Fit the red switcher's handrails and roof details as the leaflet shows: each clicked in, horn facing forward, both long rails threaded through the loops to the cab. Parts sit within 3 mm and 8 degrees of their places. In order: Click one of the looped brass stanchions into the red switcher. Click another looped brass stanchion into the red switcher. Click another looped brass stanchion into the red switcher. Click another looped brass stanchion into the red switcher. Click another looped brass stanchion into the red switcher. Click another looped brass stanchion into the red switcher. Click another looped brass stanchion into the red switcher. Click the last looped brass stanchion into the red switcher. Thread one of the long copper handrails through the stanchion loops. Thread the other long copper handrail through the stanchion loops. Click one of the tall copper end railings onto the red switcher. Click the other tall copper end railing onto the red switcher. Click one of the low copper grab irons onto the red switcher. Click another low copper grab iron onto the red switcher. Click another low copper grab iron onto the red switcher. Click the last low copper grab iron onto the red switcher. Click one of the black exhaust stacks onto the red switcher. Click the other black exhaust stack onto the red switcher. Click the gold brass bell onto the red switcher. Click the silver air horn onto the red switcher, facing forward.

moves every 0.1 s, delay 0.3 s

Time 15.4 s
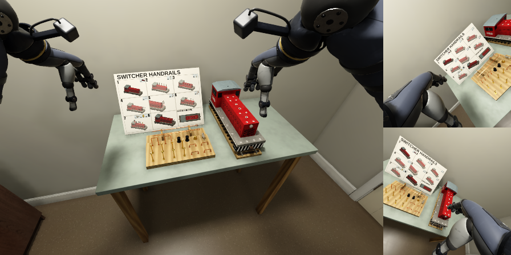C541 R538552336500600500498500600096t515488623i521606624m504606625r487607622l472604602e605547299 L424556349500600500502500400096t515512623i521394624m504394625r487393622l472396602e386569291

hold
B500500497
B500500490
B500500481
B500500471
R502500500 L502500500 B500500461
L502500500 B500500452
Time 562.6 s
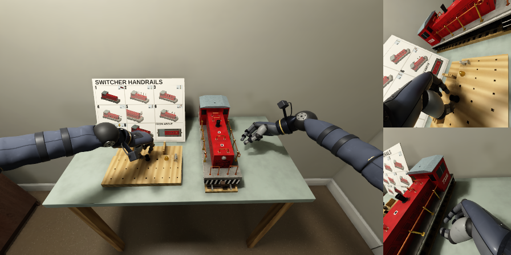C541 R556622370426559469484529594004t515532625i516560625m506543574r490540566l479539559e615580285 L452631358491599511434502425012t515472624i515435626m506456574r490459566l478461560e380561286

L500505500
hold
hold
hold
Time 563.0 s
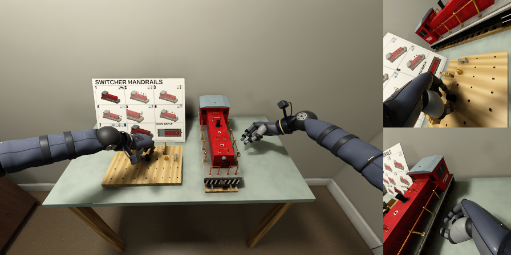C541 R556622370426559469484529594004t515532625i516560625m506543574r490540566l479539559e615580285 L452634358491599511434502425012t515472624i515435626m506456574r490459566l478461560e380562286

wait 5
L501500501t500496500i500505500
Lt500495500
L500500500t500495500i501506500
Lt500496500i501506500
Lt500496500i501506500
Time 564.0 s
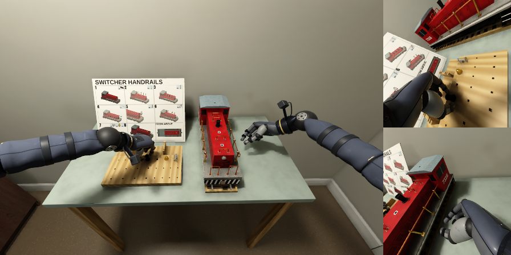C541 R556622370426559469484529594004t515532625i516560625m506543574r490540566l479539559e615580285 L452634358491599511434502425009t515471624i515437626m506456575r490459566l478461560e381563287

Lt500498499i500503499
Lt501493498i501507497m500501498r500500498l501500499
L500500500t501489496i502510495m500500497r500500497l501500497
Lt501488496i502510496m500500497
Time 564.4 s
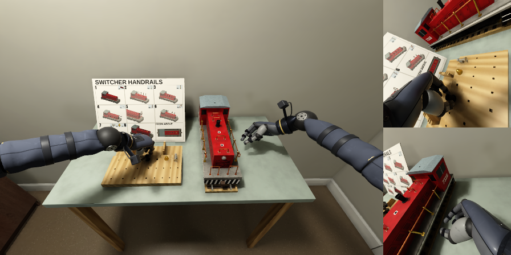C541 R556622370426559469484529594004t515532625i516560625m506543574r490540566l479539559e615580285 L452634358491599511434503425004t515468625i516442626m506456575r490459566l478461560e381563287

Li501510497m500500497r500500497l501500497
Lt501489497i501511497m500500497r500500497
Lm500500497l500500498
Lm500500497r500500497l500500498
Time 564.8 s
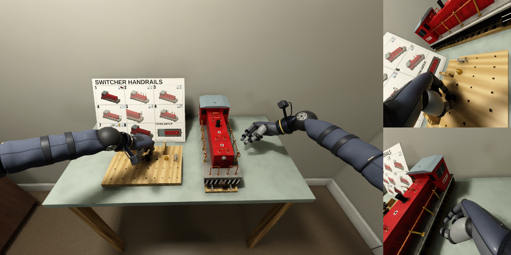C541 R556622370426559469484529594004t515532625i516560625m506543574r490540566l479539559e615580285 L452634358491599511434502425002t515466624i516442625m507456571r490460563l479461557e381563286

hold
Lm500500497r500500497l500499498
hold
Lm500500497r499499498l500499498
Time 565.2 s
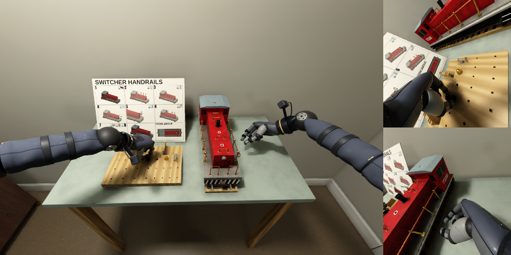C541 R556622370426559469484529594004t515532625i516560625m506543574r490540566l479539559e615580285 L452634358491599511434502425002t515466624i516442626m507456566r491460559l479460553e381563286

hold
Lt502489497m500499498r500499499l500499499
hold
L500499500m500499499r500499499l500499499
L500498500
L500496500
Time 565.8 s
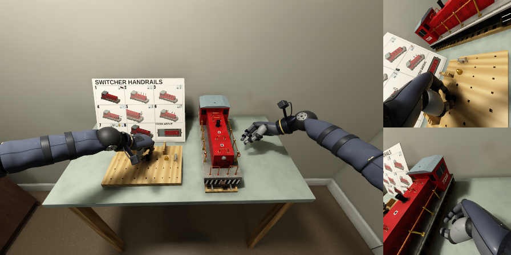C541 R556622370426559469484529594004t515532625i516560625m506543574r490540566l479539559e615580285 L452634358491599511434502425003t515467624i516442626m507455564r490459557l479459552e381563287

L500495500
L500494500
L500493500
L500491499
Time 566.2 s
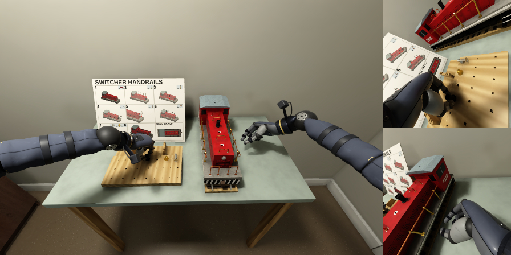C541 R556622370426559469484529594004t515532625i516560625m506543574r490540566l479539559e615580285 L452632358491599511434503425003t515466624i516442626m507454563r490458556l478458551e380562286

L500489499
L500486499
L500483500
L503484501
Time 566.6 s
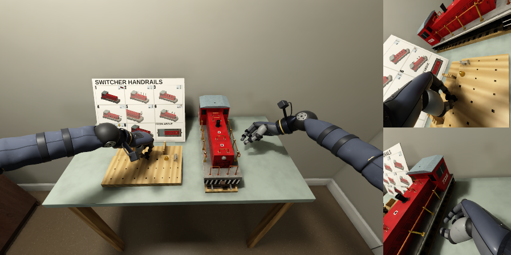C541 R556622370426559469484529594004t515532625i516560625m506543574r490540566l479539559e615580285 L452628358491599511434503425003t515466624i516442626m507454563r490458556l478458551e380560286

L508487501
L512486501
L515483501
L517480502
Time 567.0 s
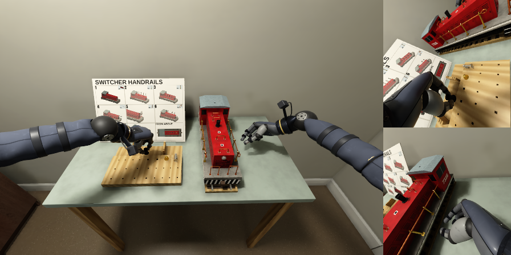C541 R556622370426559469484529594004t515532625i516560625m506543574r490540566l479539559e615580285 L453622358491599511434503425003t515466624i516442626m507454563r490458556l478458551e380558286

L519478502
L520476502
L522475502
L527475503
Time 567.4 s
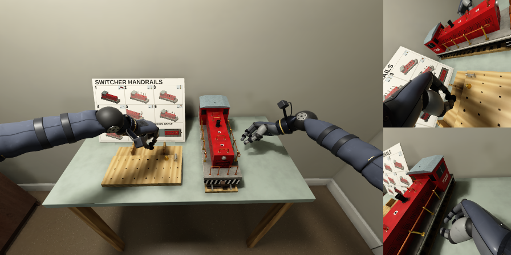C541 R556622370426559469484529594004t515532625i516560625m506543574r490540566l479539559e615580285 L462613359491599511434502425003t515466624i516442626m507454563r490458556l478458551e383555290

L532478503e521486517
L536481502
L537483502
L538484502
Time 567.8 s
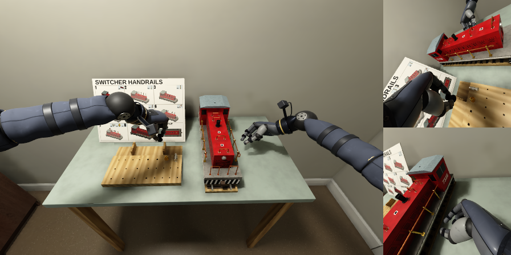C541 R556622370426559469484529594004t515532625i516560625m506543574r490540566l479539559e615580285 L472604360491599511434503425003t515466624i516442626m507454563r490458556l478458551e391550296

L539483502
L539483501e533488516
L539483502e533487514
L537484502e533489512
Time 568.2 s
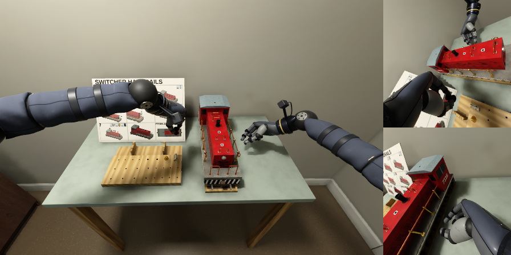C541 R556622370426559469484529594004t515532625i516560625m506543574r490540566l479539559e615580285 L491595361491599511434502425003t515466624i516442626m507454563r490458556l478458551e403546304

L537486502
L535495503
L534503504
L532508504
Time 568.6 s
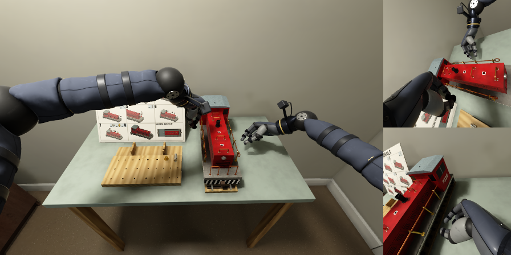C541 R556622370426559469484529594004t515532625i516560625m506543574r490540566l479539559e615580285 L505590362491599511434502425003t515466624i516442626m507454563r490458556l478458551e418541310

L529508504
L523510504
L518511503e518503502
L512510502
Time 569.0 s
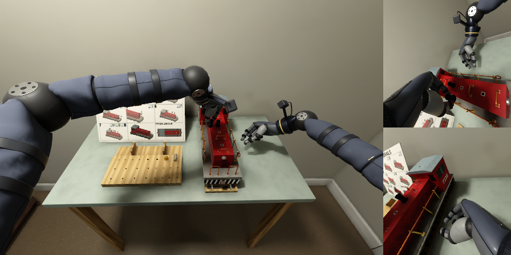C541 R556622370426559469484529594004t515532625i516560625m506543574r490540566l479539559e615580285 L520592364491599511434502425003t515466624i516442626m507454563r490458556l478458551e431543313

L508508502
L503506501
L501505500
hold
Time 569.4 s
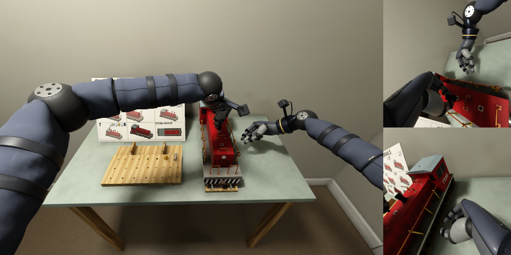C541 R556622370426559469484529594004t515532625i516560625m506543574r490540566l479539559e615579285 L525596365491599511434502425003t515466624i516442626m507454563r490458556l478458551e437544314

hold
hold
L499500500
hold
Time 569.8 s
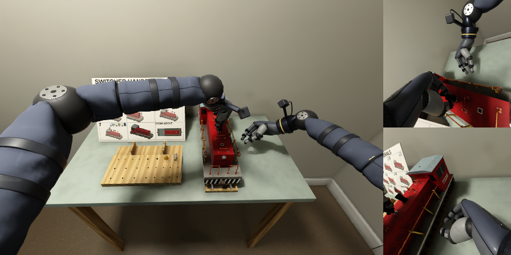C541 R556622370426559469484529594004t515532625i516560625m506543574r490540566l479539559e615579285 L525597365491599511434502425003t515466624i516442626m507454563r490458556l478458551e438545314

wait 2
L500501500
L500502500
L500502500
L500502500
hold
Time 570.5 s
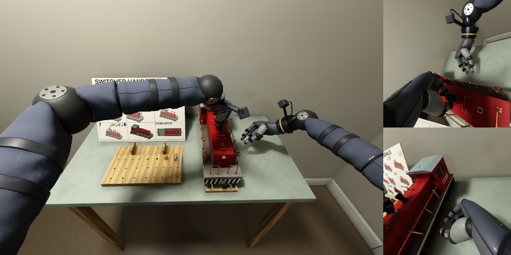C541 R556622370426559469484529594004t515532625i516560625m506543574r490540566l479539559e615579285 L525597365491599511434502425003t515466624i516442626m507454563r490458556l478458551e437545314

L500501500
L500502500
L500502499
L500502499
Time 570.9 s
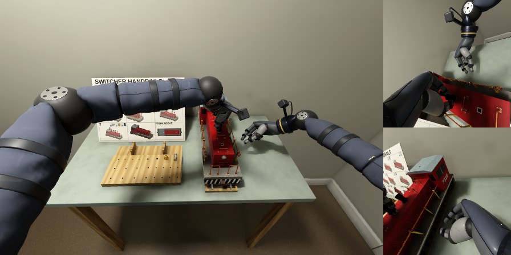C541 R556622370426559469484529594004t515532625i516560625m506543574r490540566l479539559e615579285 L525598365491599511434502425003t515466624i516442626m507454563r490458556l478458551e437546314

hold
L499501500
hold
hold
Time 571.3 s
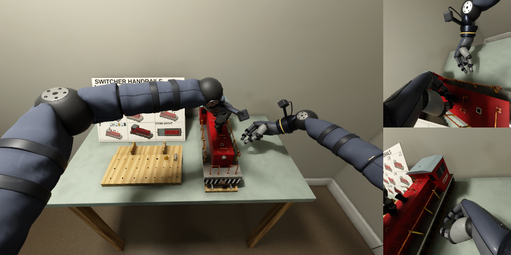C541 R556622370426559469484529594004t515532625i516560625m506543574r490540566l479539559e615579285 L525599365491599511434502425003t515466624i516442626m507454563r490458556l478458551e437546314

L500500500
hold
hold
hold
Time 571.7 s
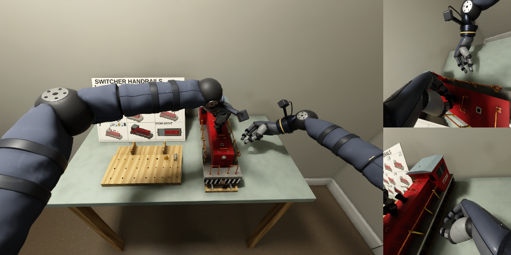C541 R556622370426559469484529594004t515532625i516560625m506543574r490540566l479539559e615579285 L525599365491599511434502425003t515466624i516442626m507454563r490458556l478458551e437546314

L500500500t502484495i503516494r500499500
L500501500t502481493i504519492
L500502500t502480493i504520492
L500502500
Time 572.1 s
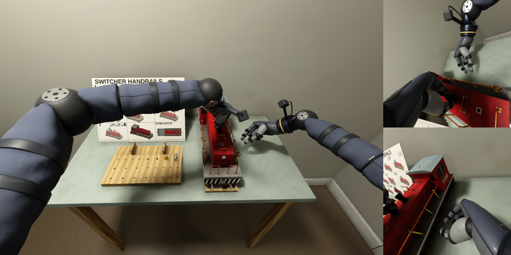C541 R556622370426559469484529594004t515532625i516560625m506543574r490540566l479539559e615579285 L525599365491599511434502425003t515466624i516442626m507454563r490458556l478458551e437546314

L500502499i498520491
L500503499t507482494i496520491
L499504499
Lt510480493i504519492
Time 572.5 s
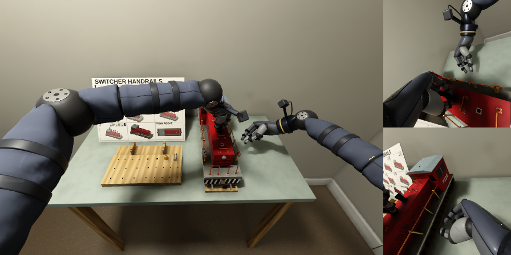C541 R556622370426559469484529594004t515532625i516560625m506543574r490540566l479539559e615579285 L525600365491599511434503425000t511464623i522443626m507455563r490457556l478458551e438547314

L499503500
L499504500
hold
hold
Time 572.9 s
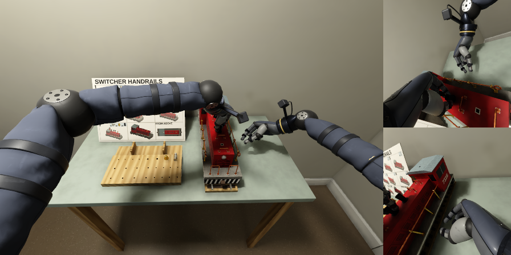C541 R556622370426559469484529594004t515532625i516560625m506543574r490540566l479539559e615579285 L525600365491599511434503425002t513466624i518443626m507455563r490457556l478458551e438547314

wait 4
Lt509480493
hold
hold
L501503499t509482494i500517493
L501501499t509484495i500516494
Lt508485495i500514495
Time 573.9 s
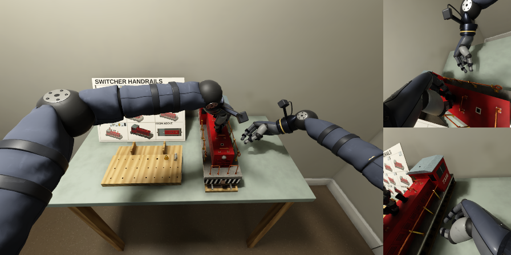C541 R556622370426559469484529594004t515532625i516560625m506543574r490540566l479539559e615579285 L525600365491599511434503425002t514466624i519443626m507455563r490457556l478458551e438547314

L500500499t508486495i502512495
L500499499t508486496i502512496
Lt507487496i502512496
hold
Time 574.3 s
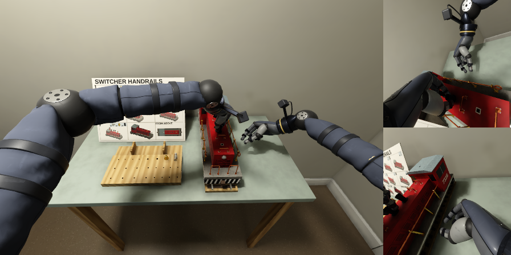C541 R556622370426559469484529594004t515532625i516560625m506543574r490540566l479539559e615579285 L525600365491599511434503425002t515466624i516443626m507455563r490457556l478458551e438547314

hold
hold
Lt506488496i501511496
hold
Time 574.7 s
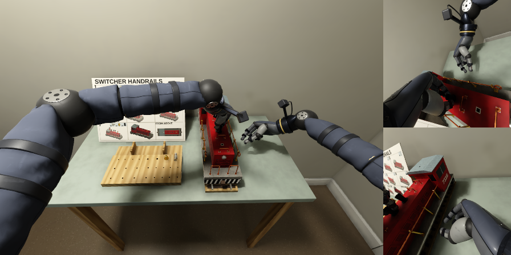C541 R556622370426559469484529594004t515532625i516560625m506543574r490540566l479539559e615579285 L525600365491599511434502425002t515466624i516442626m507455563r490457556l478458551e438547314

hold
hold
hold
hold
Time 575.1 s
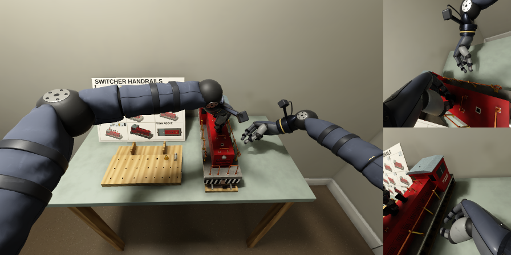C541 R556622370426559469484529594004t515532625i516560625m506543574r490540566l479539559e615579285 L525600365491599511434502425003t516466624i516442626m507455563r490457556l478458551e438547314

hold
Lt504491497i501508497
Lt501497499i500503499
L501500499t500501500i500499500
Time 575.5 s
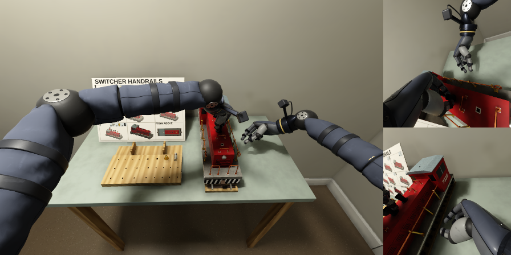C541 R556622370426559469484529594004t515532625i516560625m506543574r490540566l479539559e615579285 L525600365491599511434502425003t516466624i516442626m507455563r490457556l478458551e438547314

Lt500502500i500498500
Lt501503500i500497500
L500500500t501504500i500496500
Lt500504500i499495500m500502503r500501502l500502504
